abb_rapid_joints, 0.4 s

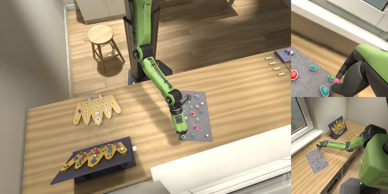R joints 17 21 64 -38 40, 604 -391 57, 24 3 -97, 80 -58 18, 4, tips 15 33 124, 16 60 125, 6 44 67, -10 42 60. Torso joints 785. Base. Camera 579 -661 882, -29 30 -91, 71 71 0
MoveAbsJ [17.4,21.4,64.4,-38.2,40.1], vmax, fine, tool0;
g_MoveTo 3.6;
Set_thumb [15.2,33.2,124.1];
Set_index [15.8,59.7,125.5];
Set_middle [6.5,44.0,67.5];
Set_ring [-10.0,41.7,59.5];
Set_torso [784.8];
Set_base [0.0,0.0,0.0];

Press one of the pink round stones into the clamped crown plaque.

MoveAbsJ [1.9,31.2,73.5,-25.9,53.3], vmax, fine, tool0;
g_MoveTo 0.0;
Set_thumb [16.3,41.7,121.6];
Set_index [17.2,51.4,122.7];
Set_middle [6.5,44.0,64.2];
Set_ring [-10.0,42.8,56.9];
Set_base [0.2,0.0,0.0];
